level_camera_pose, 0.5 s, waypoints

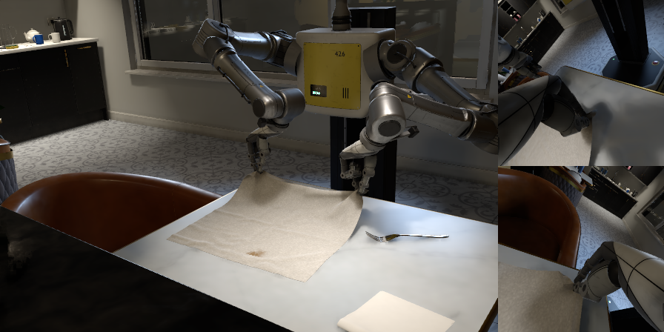R -3 508 1430, -6 100 -6, -60 2 80, 0, tips 17 43 134, 21 56 134, 7 48 68, -11 46 60. L 252 508 1229, -5 100 -6, 45 -3 -89, 0, tips 17 -42 134, 18 -57 134, 7 -49 68, -11 -47 60. Camera 588, -2 33 94, 100 6 0
R499627608494600494440502580000t500500500i500500500m500500500r500500500 L563627557495600494545497411000t500500500i500500500m500500500r500500500

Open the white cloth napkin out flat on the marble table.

R506634616500600500448500586000t502522491i501482491m500499500 L570634566500600500536500407000t502479492i503519491
